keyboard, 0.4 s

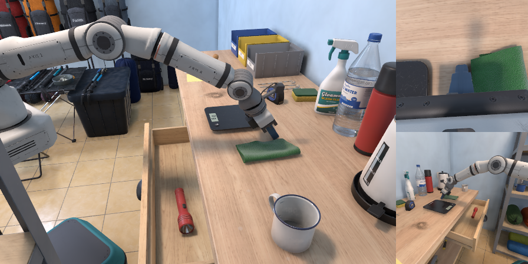R 235 491 748, 55 83 10, 18 0 -98, 0. Camera 665, -1 54 84, 100 2 0

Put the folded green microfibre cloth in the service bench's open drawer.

> d10 s13
